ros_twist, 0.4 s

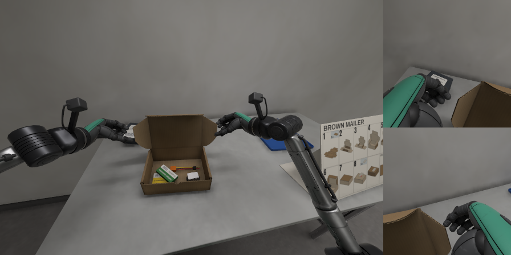R 543 -201 1010, 35 68 -64, 91 -42 5, 50, tips 15 14 124, 21 79 125, 4 79 125, -13 80 122, -28 82 109. L 557 144 1009, 35 -68 -64, -91 -41 -7, 50, tips 15 -14 124, 21 -79 125, 4 -79 125, -13 -80 122, -28 -82 110. Base. Head -10 26. Camera 156 -16 1294, 81 -16 -56, -17 -98 3

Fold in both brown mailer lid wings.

right_twist: {linear: {x: 0.010, y: -0.035, z: -0.016}, angular: {x: -0.26, y: 0.15, z: 0.58}}
right_gripper: {position: 0.050}
right_thumb: {thumb_x: 0.000, thumb_y: 0.000, thumb_z: 0.000}
right_index: {index_x: 0.000, index_y: 0.000, index_z: 0.000}
right_middle: {middle_x: 0.000, middle_y: 0.000, middle_z: 0.000}
right_ring: {ring_x: 0.000, ring_y: 0.000, ring_z: 0.000}
right_little: {little_x: 0.000, little_y: 0.000, little_z: 0.000}
left_twist: {linear: {x: 0.011, y: 0.034, z: -0.018}, angular: {x: 0.28, y: 0.14, z: -0.61}}
left_gripper: {position: 0.050}
left_thumb: {thumb_x: 0.000, thumb_y: 0.000, thumb_z: 0.000}
left_index: {index_x: 0.000, index_y: 0.000, index_z: 0.000}
left_middle: {middle_x: 0.000, middle_y: 0.000, middle_z: 0.000}
left_ring: {ring_x: 0.000, ring_y: 0.000, ring_z: 0.000}
left_little: {little_x: 0.000, little_y: 0.000, little_z: 0.000}
cmd_vel: {linear: {x: 0.000, y: 0.000}, angular: {z: 0.000}}
head: {pan: 0.00, tilt: 0.00}
